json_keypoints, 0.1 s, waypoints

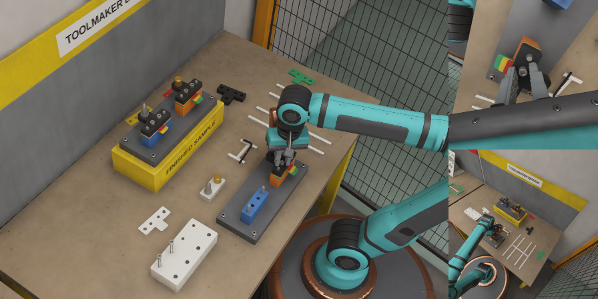R 330 39 107, 0 0 -100, 85 52 0, 20. Camera 147 1043 1292, 22 -62 -76, -91 -41 7
{"arm": {"points": [330.9, 38.7, 226.7, 313.5, 28.3, 106.8, 347.4, 48.9, 106.6]}}

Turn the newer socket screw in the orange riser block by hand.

{"arm": {"points": [330.6, 38.5, 227.0, 313.2, 28.3, 107.0, 347.4, 48.4, 106.9]}}
